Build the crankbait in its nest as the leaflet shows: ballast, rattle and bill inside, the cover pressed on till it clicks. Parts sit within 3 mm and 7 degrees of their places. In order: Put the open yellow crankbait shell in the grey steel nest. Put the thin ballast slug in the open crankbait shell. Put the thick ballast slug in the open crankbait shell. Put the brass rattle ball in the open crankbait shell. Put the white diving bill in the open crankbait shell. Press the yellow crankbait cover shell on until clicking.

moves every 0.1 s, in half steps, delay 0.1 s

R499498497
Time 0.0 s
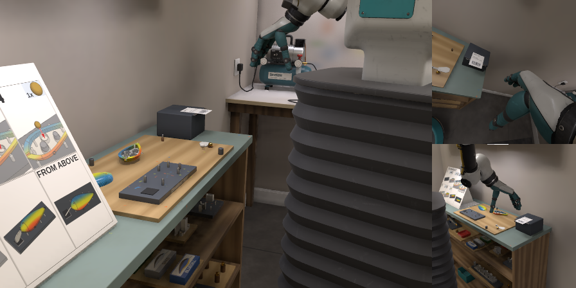C516 R538534569500600500421500561096t515488623i521606624m504606625r487607622l472604602e613430578

Rm500498500
Ri498500500m500481499r500489501l500498501
Ri496500500m500456485r500458494l502476507
Ri495500500m502444462r502436467l506446496
Rm502458456r503448447l507438468
Ri498500500m502481468r502475456l504461454
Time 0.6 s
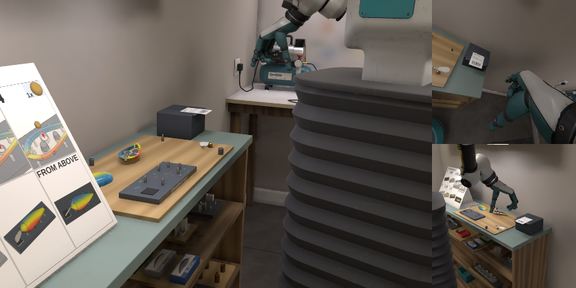C516 R539534569500600500421500561074t515488623i516605624m505548592r489543592l477551598e613430578

Rl502488462
Rm500499494l500500484
Rm500500495r500501495l501500495
R505498507498502503500
R518498522496506511500
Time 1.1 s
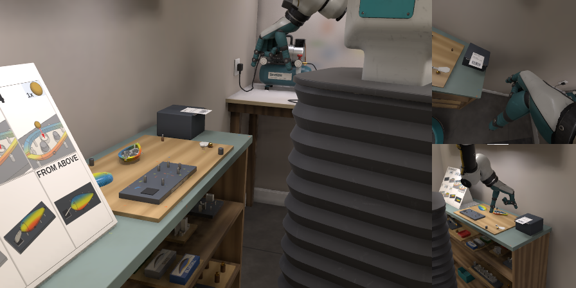C516 R539534569499600499421500561072t515488623i516605624m506543575r490540567l479538561e615432578

R529500533493510517500l500501499
R530504529494510515500
R524508518498506511500
R515508511501504505500
R512508507500504504500
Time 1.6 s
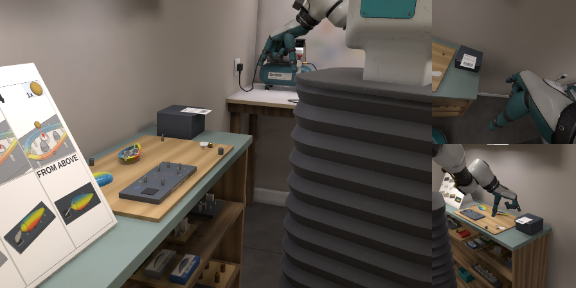C516 R545535576488599496425494566072t515488623i516605624m506543574r490540566l479539560e640455581

R511508509500506504500
R515508511500506504500
R516510512500504504500
R516508512500504507500
R515508511500506507500
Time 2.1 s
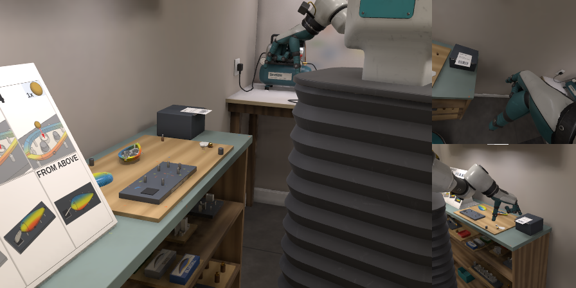C516 R549538579483599496428491569072t515488623i516605624m506543574r490540566l479539560e652473576

R515508513501506505500
R514508515501506503500
R510514515e514682416
R507526516503498495500e482684411
R505540519504496489500e460660417
